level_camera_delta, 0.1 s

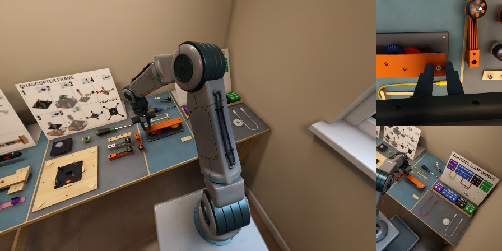R -218 567 489, 0 100 1, -89 0 -45, 18. Base. Camera 643, 0 75 66, 100 0 0

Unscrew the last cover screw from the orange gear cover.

R500500500499554500500 B500500500
